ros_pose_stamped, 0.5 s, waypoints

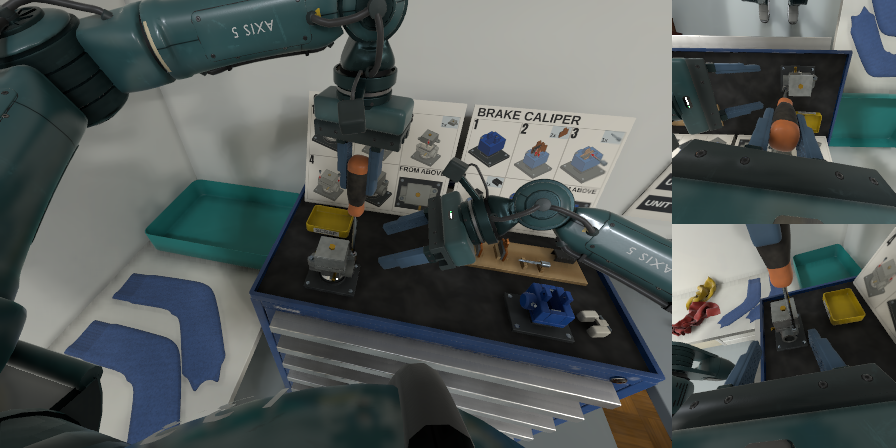R 431 13 127, -3 83 -55, 100 4 0, 66. L 444 74 231, 0 -1 -100, 18 98 -1, 29. Base. Head 15 44. Camera 107 21 474, 70 18 -70, 25 -97 0
right_pose: {position: {x: 0.4310, y: 0.0129, z: 0.1271}, orientation: {x: -0.610, y: -0.636, z: -0.329, w: 0.339}}
right_gripper: {position: 0.0658}
left_pose: {position: {x: 0.4437, y: 0.0738, z: 0.2310}, orientation: {x: 0.092, y: 0.996, z: -0.003, w: 0.002}}
left_gripper: {position: 0.0294}
base: {forward: 0.0000, left: 0.0000, turn_left: 0.000}
head: {pan: 0.254, tilt: 0.770}

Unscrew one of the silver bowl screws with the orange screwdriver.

right_pose: {position: {x: 0.4318, y: 0.0130, z: 0.1268}, orientation: {x: -0.610, y: -0.636, z: -0.328, w: 0.340}}
left_pose: {position: {x: 0.4393, y: 0.0753, z: 0.2229}, orientation: {x: -0.485, y: 0.874, z: -0.013, w: 0.008}}
left_gripper: {position: 0.0000}
base: {forward: -0.0001, left: -0.0001, turn_left: 0.000}
